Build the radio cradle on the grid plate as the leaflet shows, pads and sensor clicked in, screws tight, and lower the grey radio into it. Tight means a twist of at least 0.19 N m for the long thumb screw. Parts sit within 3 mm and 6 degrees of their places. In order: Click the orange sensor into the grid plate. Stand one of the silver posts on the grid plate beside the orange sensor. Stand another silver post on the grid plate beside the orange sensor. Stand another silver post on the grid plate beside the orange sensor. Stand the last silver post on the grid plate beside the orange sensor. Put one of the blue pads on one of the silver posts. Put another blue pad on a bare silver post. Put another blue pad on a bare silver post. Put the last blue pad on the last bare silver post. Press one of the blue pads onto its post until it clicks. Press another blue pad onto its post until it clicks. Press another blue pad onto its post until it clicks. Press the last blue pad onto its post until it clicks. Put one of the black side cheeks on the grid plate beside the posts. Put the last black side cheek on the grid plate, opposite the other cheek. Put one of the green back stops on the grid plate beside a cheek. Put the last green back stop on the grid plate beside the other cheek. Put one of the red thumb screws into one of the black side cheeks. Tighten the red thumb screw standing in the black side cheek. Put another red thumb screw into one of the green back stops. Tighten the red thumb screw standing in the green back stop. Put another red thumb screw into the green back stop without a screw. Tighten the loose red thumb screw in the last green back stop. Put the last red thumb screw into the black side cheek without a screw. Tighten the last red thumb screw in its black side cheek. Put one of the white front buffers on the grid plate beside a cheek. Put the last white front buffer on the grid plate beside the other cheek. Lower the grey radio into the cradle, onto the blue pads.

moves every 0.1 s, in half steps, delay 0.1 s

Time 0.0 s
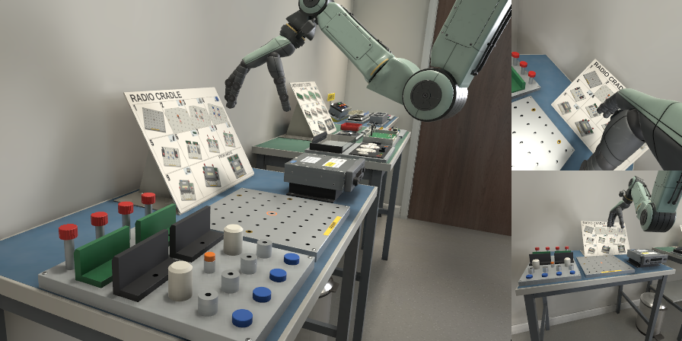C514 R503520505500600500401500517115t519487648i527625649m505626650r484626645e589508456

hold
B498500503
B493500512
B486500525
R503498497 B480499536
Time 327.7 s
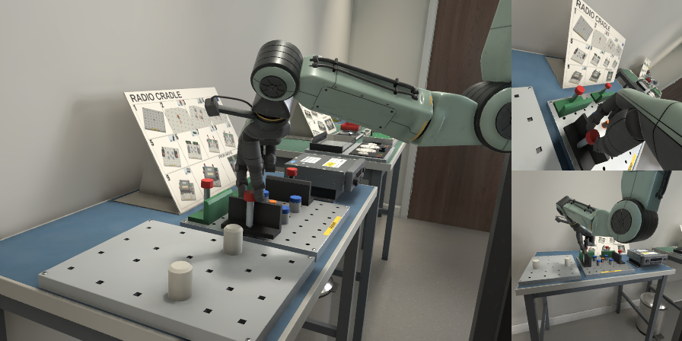C514 R501556441501600503490497599000t507543649i534569650m508554584r487550575e593513408

Rt513510497i493489495
Rt513511496i493488494
Rt514512496i494487495
Rt513514495i495486494
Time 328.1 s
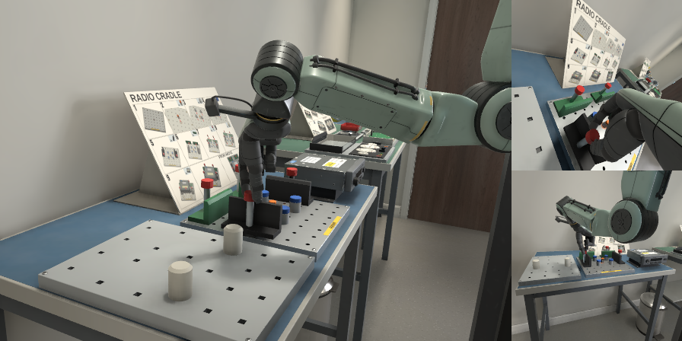C514 R501556441501600503490497599006t511539649i528573650m508554584r487550575e593513408

Rt512516495
Ri498485495
Rt503499500i498502500
Rt501496500i499505500
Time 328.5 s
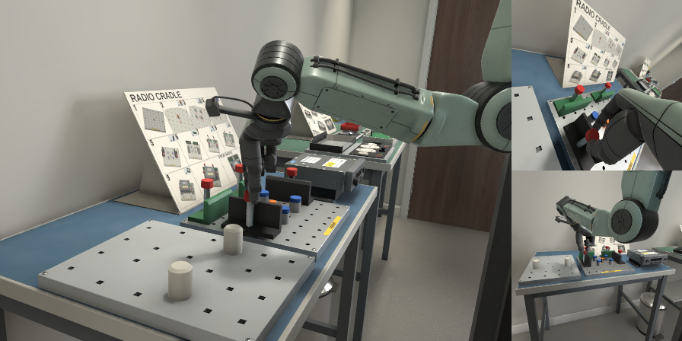C514 R501556441501600503490497599009t519536649i521575650m508554584r487550575e593513408

Rt499496500i501504500
Rt494498500i506502500
Rt488503500i512497500
Rt485507500i514493500
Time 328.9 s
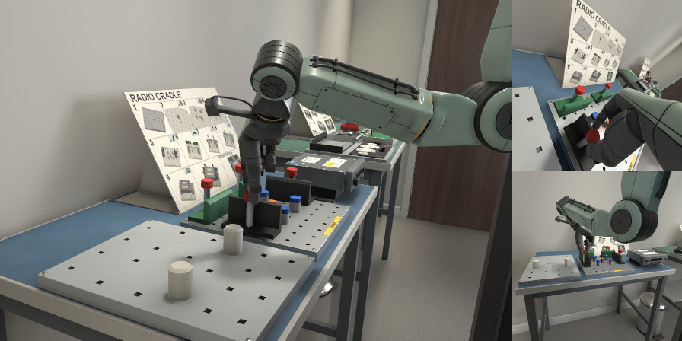C514 R501556441501600503490497599015t512533649i528579650m508554584r487550575e593513408

Rt489509500i511492500
Rt498510499i503491499
Rt508513499i496488497
Rt512514498i492485495
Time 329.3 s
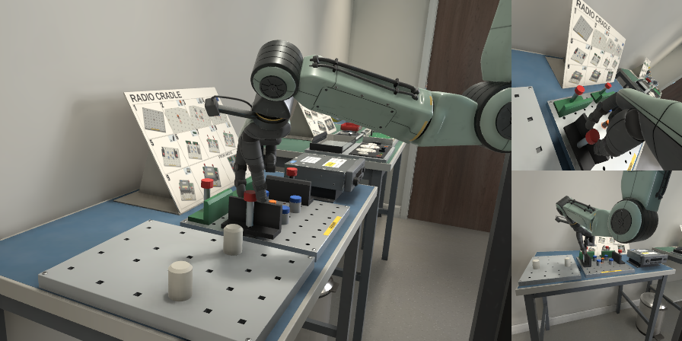C514 R501556441501600503490497599000t503543649i537569650m508554584r487550575e593513408

Rt513508499i493489496
hold
Rt513508499i494490496
Rt514509497i494489495
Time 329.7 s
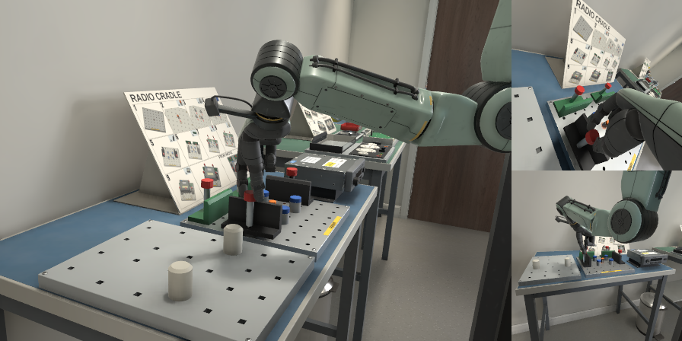C514 R501556441501600503490497599000t507543649i534569650m508554584r487550575e593513408

Rt514510497i493489495
Rt514512496
Rt514514495i495486494
Ri496485495
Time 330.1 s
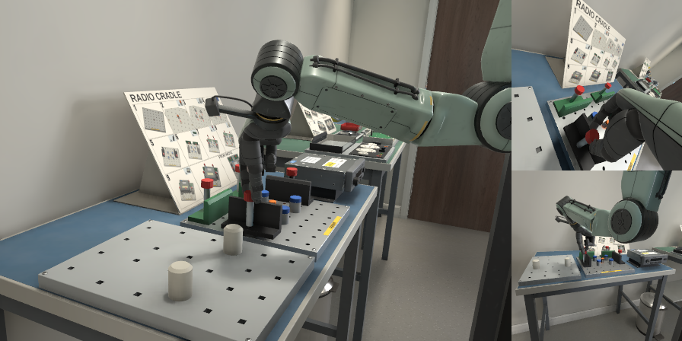C514 R501556441501600503490497599007t513538649i527574650m508554584r487550575e593513408

Rt511516495
Rt504499500i497501500
Rt502497499i499504499
Rt501496499i500505499
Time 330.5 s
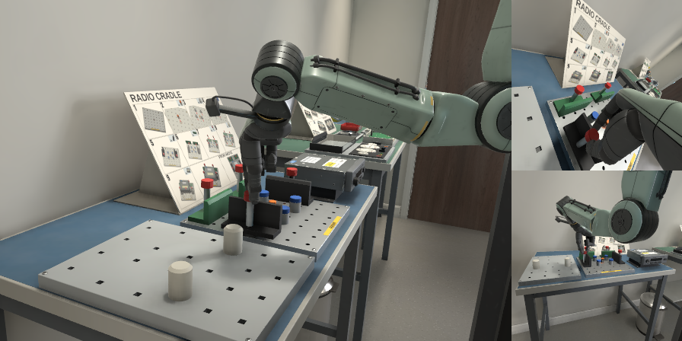C514 R501556441501600503490497599011t518535649i521576650m508554584r487550575e593513408

Rt497498500i504503500
Rt490501500i509499500
Rt485506500i514494500
Rt486509500i513492500
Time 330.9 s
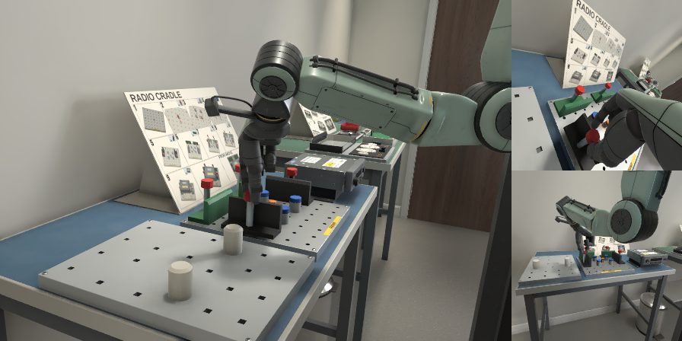C514 R501556441501600503490497599014t512533648i529578650m508554584r487550575e593513408

Rt493509500i506492500
Rt504511499i498489498
Rt511514499i492485496
Rt512514498i492486495
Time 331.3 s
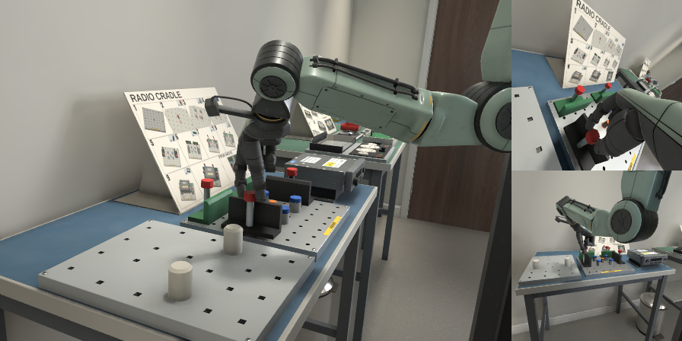C514 R501556441501600503490497599000t504544648i537568650m508554584r487550575e593513408

Rt514509499i494489496
Ri494490496
Rt515509498
Rt515510497i494489495
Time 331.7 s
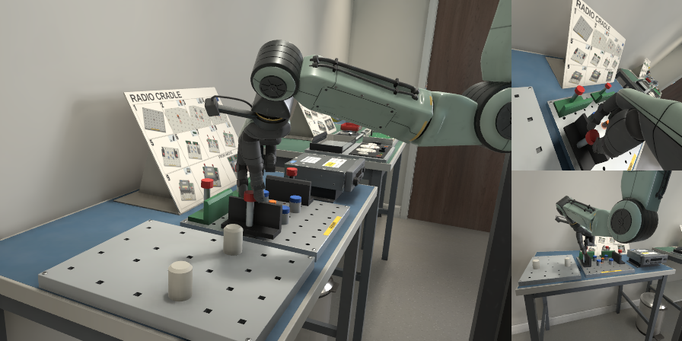C514 R501556441501600503490497599001t507542649i533570650m508554584r487550575e593513408

Rt514511496i494488494
Rt514513495i494487494
Ri495486494
Rt511516495i496485495
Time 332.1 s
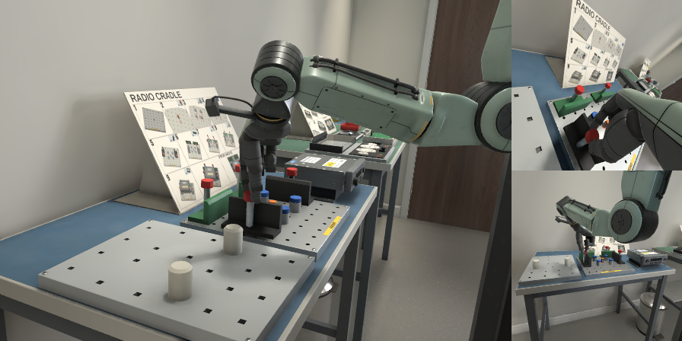C514 R501556441501600503490497599007t515538649i526574650m508554584r487550575e593513408

hold
Rt502498500i498503500
Rt500495500i500505500
Rt498496499i502504499
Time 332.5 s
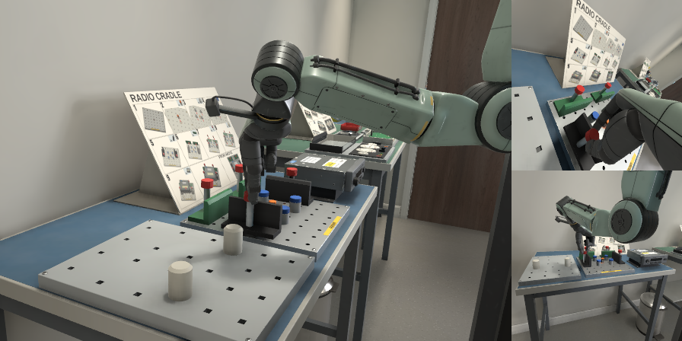C514 R501556441501600503490497599012t519535649i521577650m508554584r487550575e593513408

Rt492499500i507501500
R500502500t487504500i513497500
Rt485508500i514493500
Rt490509500i509492500
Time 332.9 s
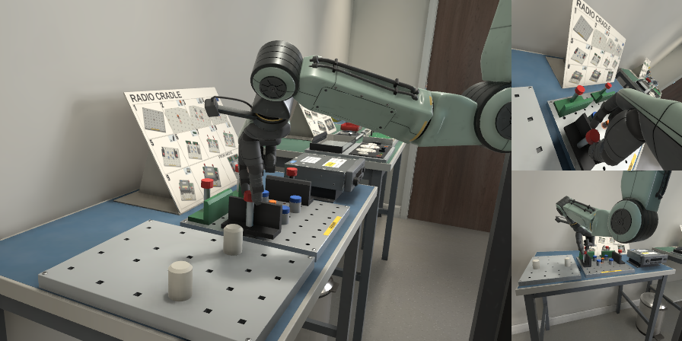C514 R501556441501600503490497599012t508534649i532577650m508554584r487550575e593513408

Rt500510499i501490499
Rt509513499i494487497
Rt512515498i492485495
Rt514509499i494489496
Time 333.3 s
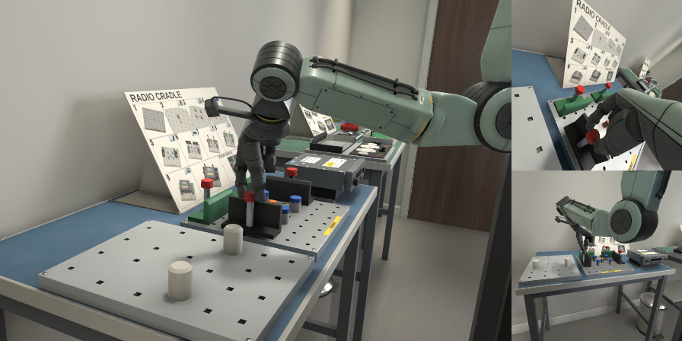C514 R501556441501600503490497599000t504544649i535568650m508554584r487550575e593513408

Ri495490496
R502500501t514509498i494490496
Rt514510497i493489495
Rt515512496
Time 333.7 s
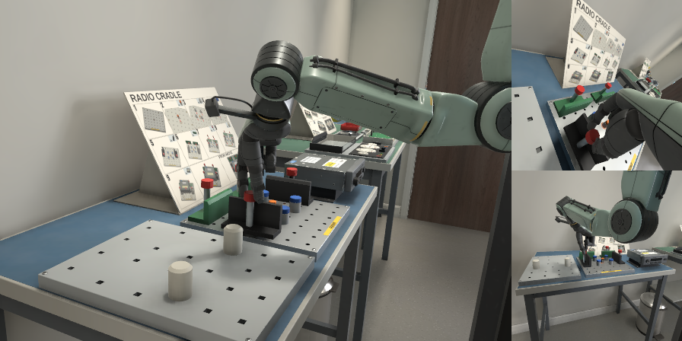C514 R501556441501600503490497599002t508541649i532571650m508554584r487550575e593513408

Rt513513495i494487494
Rt513514495
Rt512516495i496486495
Ri498485495
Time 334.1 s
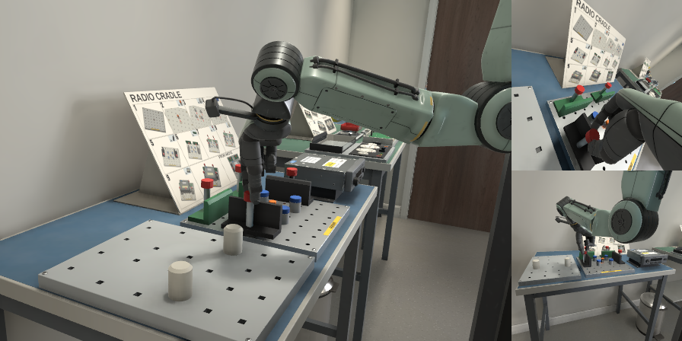C514 R501557441501600503490497599009t516537649i525574650m508554584r487550575e593513408

Rt502499500i497502500
Rt500496500i499505500
hold
Rt495498499i505502499
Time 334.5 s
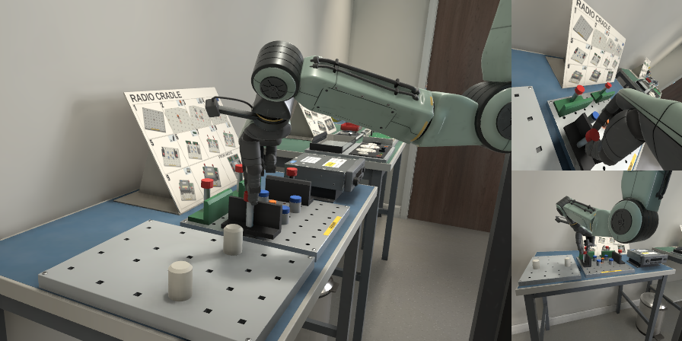C514 R501556441501600503490497599014t519533649i521578650m508554584r487550575e593513408

Rt489502499i511498500
Rt485506499i515494500
Rt487509500i512492500
Rt495510500i504491499
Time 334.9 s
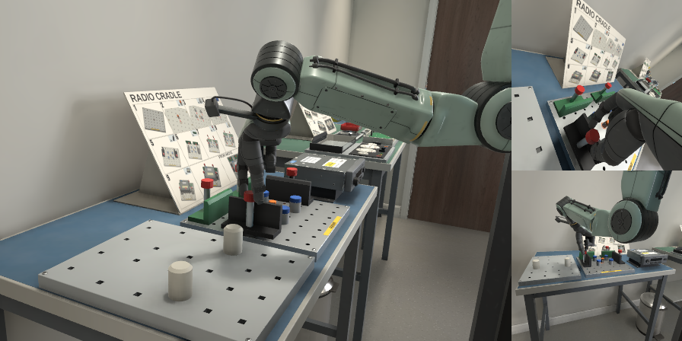C514 R501556441501600503490497599010t505536648i535575650m508554584r487550575e593513408

Rt505512500i496489498
Rt512514499i492486496
Rt514509499
Rt514508499i495490496
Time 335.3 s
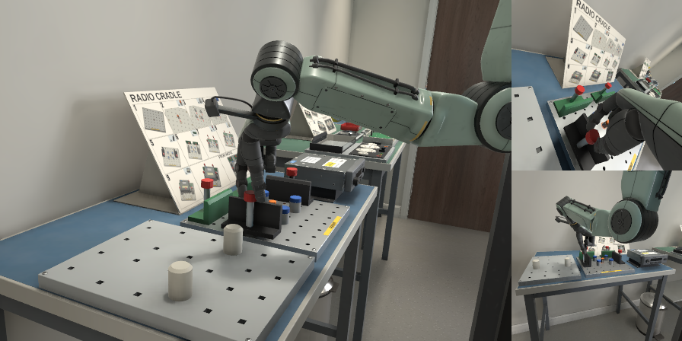C514 R501556441501600503490497599000t504544649i535568650m508554584r487550575e593513408

Ri495489496
Rt514510497i494489495
Rt514511497i493489495
Rt514511496i493488495
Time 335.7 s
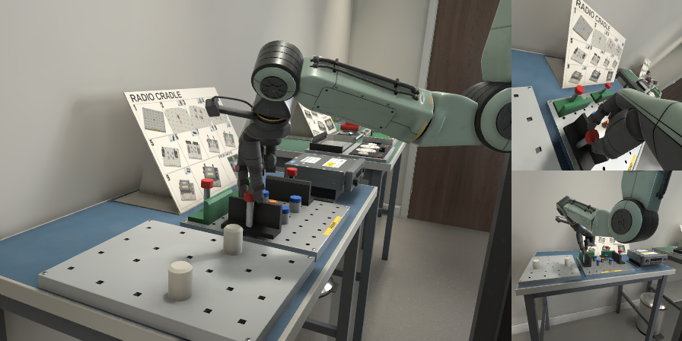C514 R501556441501600503490497599003t510540649i531571650m508554584r487550575e593513408

Rt514513496i494487495
Rt513515495i495486495
hold
Rt504499499i497501499
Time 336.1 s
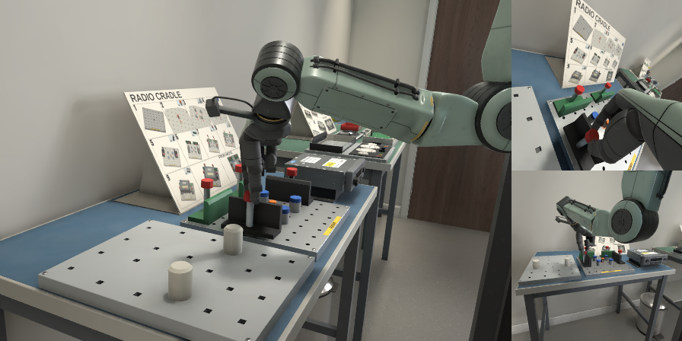C514 R501556441501600503490497599009t516536649i523574650m508554584r487550575e593513408

Rt502497499i499504499
Rt502496500i500505500
Rt499497500i503503500
Rt492500500i509500500
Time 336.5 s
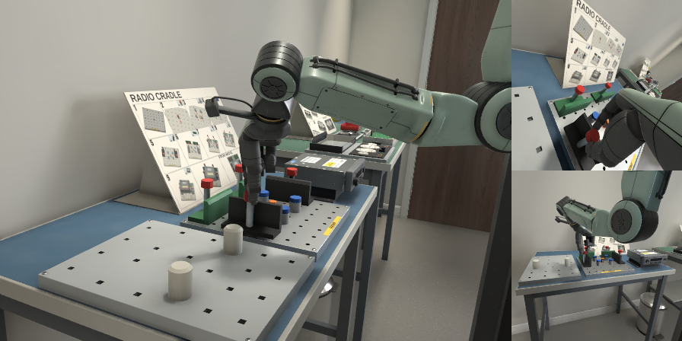C514 R501556441501600503490497599015t519533649i521579650m508554584r487550575e593513408

Rt485505500i513496500
Rt485509500i514492500
Rt492509500i508492500
Rt502511499i499490498
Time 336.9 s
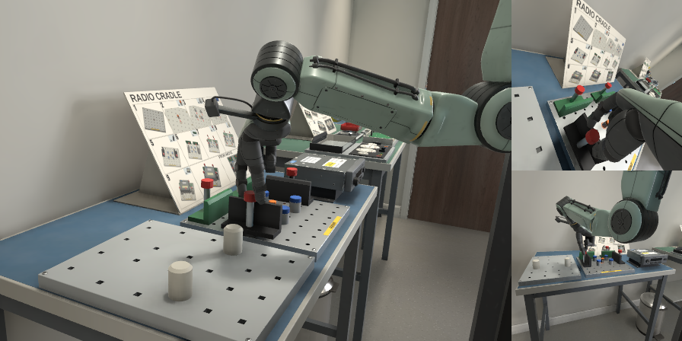C514 R501556441501600503490497599005t502539649i538572650m508554584r487550575e593513408

Rt510514498i493486496
Rt512514498i492485495
R500500500t513508500i494489497
Rt514508499i494490496
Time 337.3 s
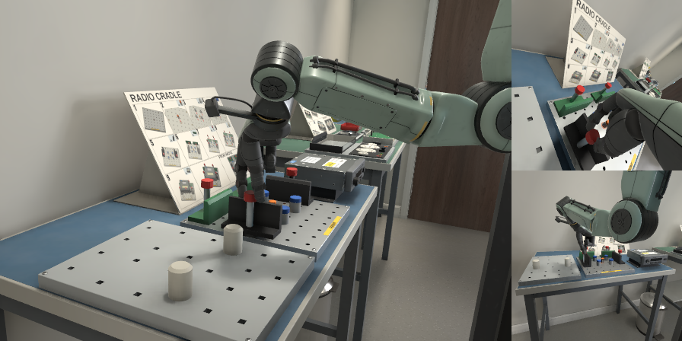C514 R501556441501600503490497599000t505544648i535568650m508554584r487550575e593513408

Rt514509498i494490495
Rt514511497i493489495
Rt514512496i493488495
Rt514513495
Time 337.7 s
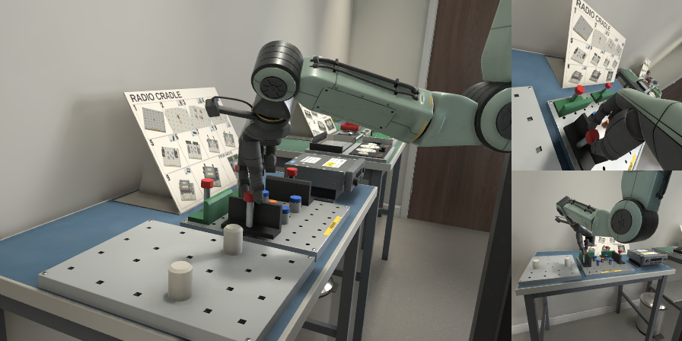C514 R501556441501600503490497599005t509539649i530572650m508554584r487550575e593513408

Rt513515495i495486495
Rt512516495
Rt511517495i498485495
Rt503499500i498503500
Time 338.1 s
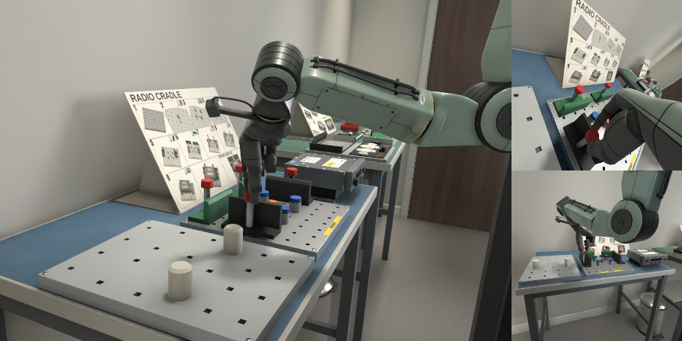C514 R501557441501600503490497599009t517536649i522574650m508554584r487550575e593513408

Rt501496500i499506500
Rt500496499i501505499
Rt495499499i506502499
Rt488503500i512498500
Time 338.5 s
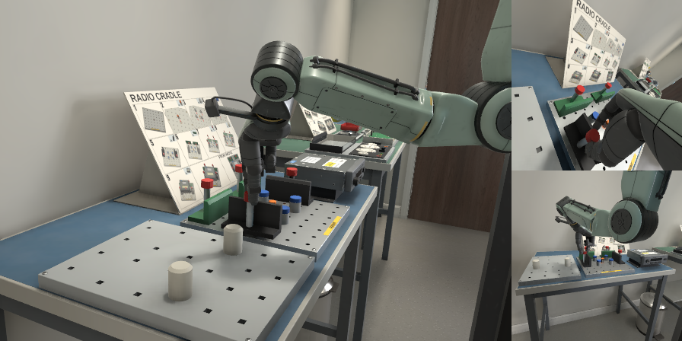C514 R501557441501600503490497599015t518532648i522579650m508554584r487550575e593513408

Rt484507500i514493500
Rt488509500i510491500
Rt498510499i503491499
Rt508513499i496488497
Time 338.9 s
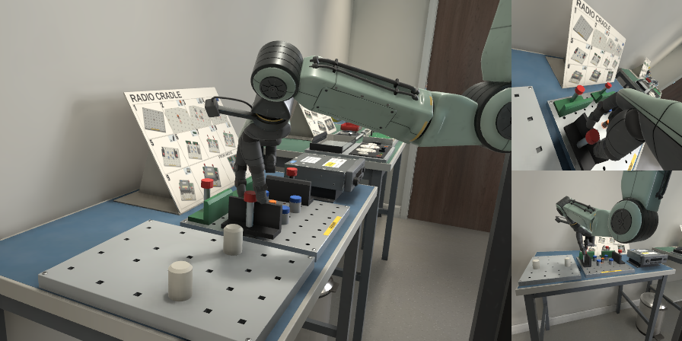C514 R501557441501600503490497599002t502541648i538570650m508554584r487550575e593513408

Rt512514498i492485495
Rt513509500i493489497
Rt514508499
Ri494489496
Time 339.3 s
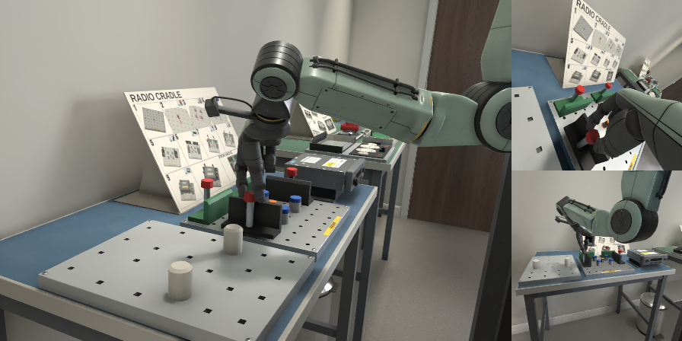C514 R501556441501600503490497599000t506543649i534569650m508554584r487550575e593513408

Rt514510497i494489495
Rt513512496i493488494
Rt514513495i494488494
Rt513515495i494487494
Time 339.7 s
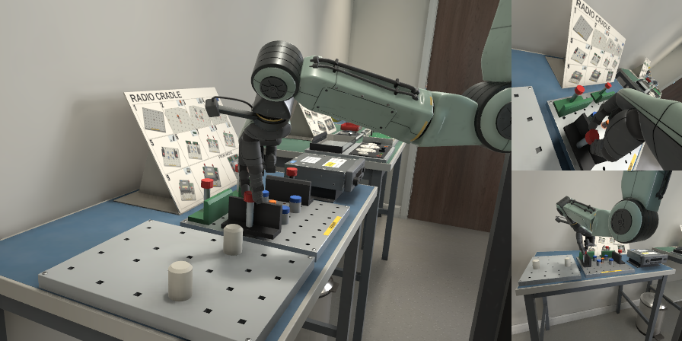C514 R501557441501600503490497599006t511538649i529572650m508554584r487550575e593513408

Rt513516495i496486495
Ri497485495
Rt504500500i497501500
Rt502497500i499504500
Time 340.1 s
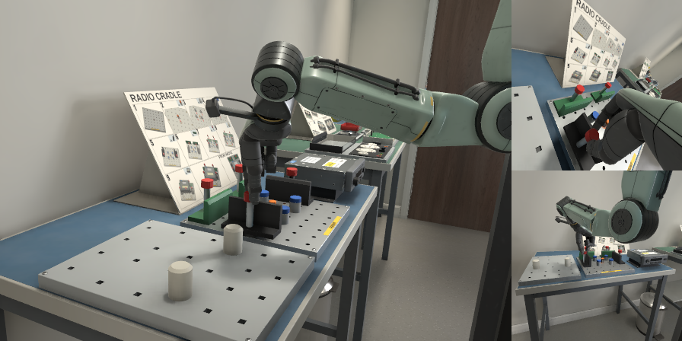C514 R501557441501600503490497599009t518536649i521575650m508554584r487550575e593513408

Rt500496500i500505500
Rt497497500i504503500
Rt490501499i510499500
Rt485506500i514495500
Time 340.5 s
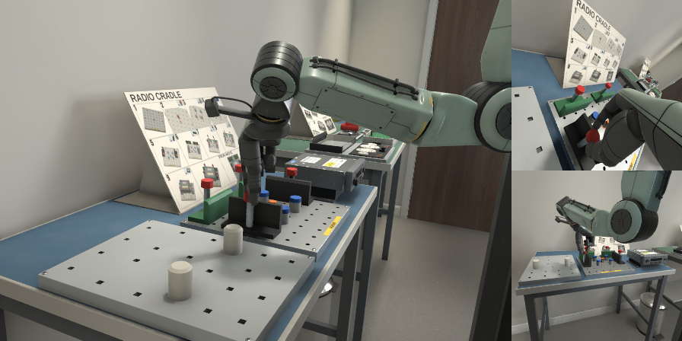C514 R501557441501600503490497599016t517532649i524579650m508554584r487550575e593513408

Rt486509500i513492500
Rt494509500i506492500
Rt504512499i498489498
Rt511514498i492485496
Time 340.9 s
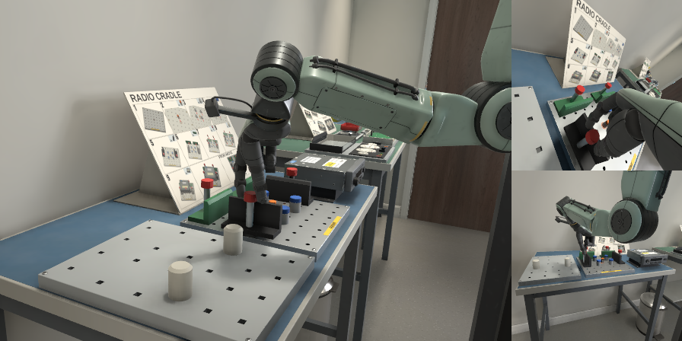C514 R501557441501600503490497599002t502541649i538570650m508554584r487550575e593513408

Rt512513498i492485495
Rt513507499i494489496
Rt514508499i495490496
Rt515509498i494489495
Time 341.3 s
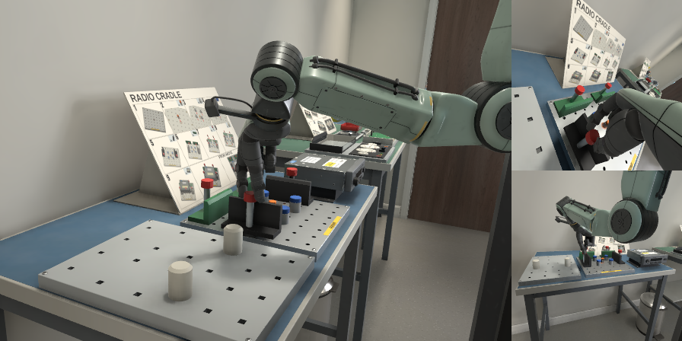C514 R501556441501600503490497599000t506543649i534569650m508554584r487550575e593513408

Rt514511497i493489495
Rt514512496i493488494
Rt514514495i494487494
Rt513515495
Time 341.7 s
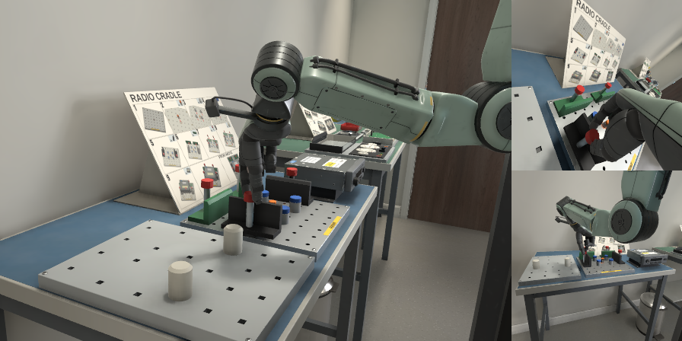C514 R501557441501600503490497599007t512538649i527573650m508554584r487550575e593513408

Rt512516495i497485495
hold
Rt503498500i498503500
Rt501495500i500505500
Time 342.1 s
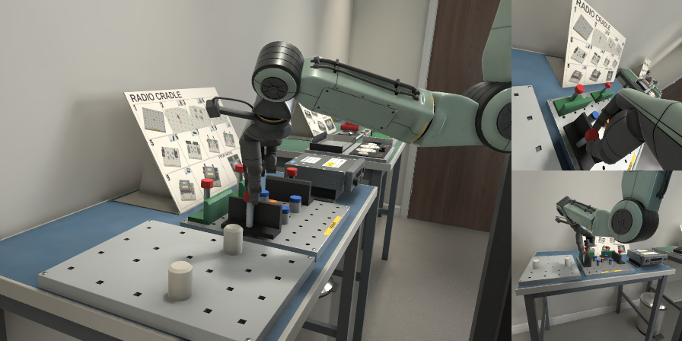C514 R501557441501600503490497599009t519536649i521575650m508554584r487550575e593513408

Rt499496500i502505500
Rt493499500i507501500
Rt487504500i513496500
Rt485508500i514492500
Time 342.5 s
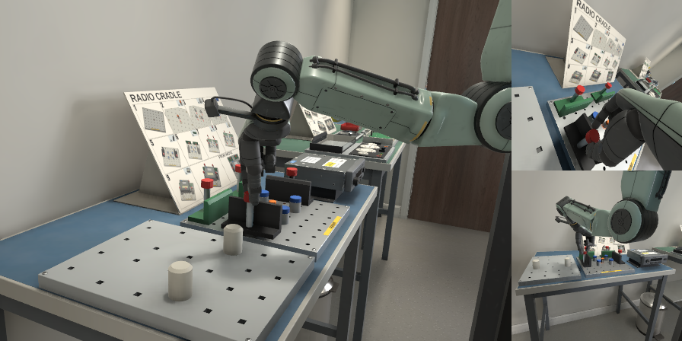C514 R501557441501600503490497599015t514532649i526579650m508554584r487550575e593513408

Rt490509499i509492499
R500502500t500510499i501491498
Rt508513499i494487497
Rt512514498i492485496
